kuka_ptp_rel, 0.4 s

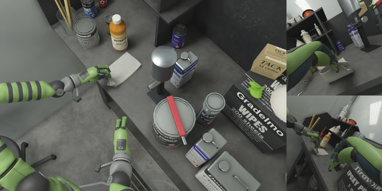R joints -32 24 18 131 -161 35 146, 462 196 160, 39 42 -82, 56 60 58, 24, tips 15 22 147, 23 61 143, 6 61 143. L joints -75 -38 -101 128 -38 -21 -26, 577 480 63, 63 -10 -77, -78 2 -63, 2, tips 14 -33 146, 24 -49 144, 6 -51 145. Torso joints 501. Camera 344 -68 1182, 25 29 -92, 77 -64 0

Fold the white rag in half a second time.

R: PTP_REL {A1 -0.05, A2 0.01, A3 -0.01, A4 -0.01, A5 0.06, A6 0.02, A7 -0.04}
R: GRIP(24.4)
L: PTP_REL {A1 -16.41, A2 8.32, A3 -9.99, A4 -14.20, A5 9.58, A6 20.90, A7 5.23}
L: GRIP(0.0)
